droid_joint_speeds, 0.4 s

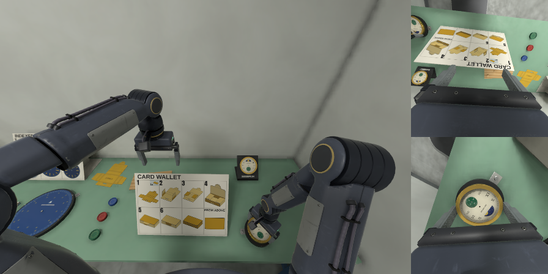R joints -9 34 -23 130 -26 16 68, 330 -250 892, 0 0 -100, 81 58 0, 107. L joints -23 13 -1 85 -18 91 24, 415 162 1243, 0 0 -100, 0 100 0, 110. Torso joints 592. Base. Camera 60 0 1621, 80 0 -60, 0 -100 0

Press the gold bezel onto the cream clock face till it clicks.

[0.00, 0.03, 0.00, -0.01, 0.00, -0.02, 0.01, 0.11, 0.00, 0.00, 0.00, 0.00, 0.00, 0.00, 0.00, 0.00, 0.000, 0.000, 0.000, 0.000]
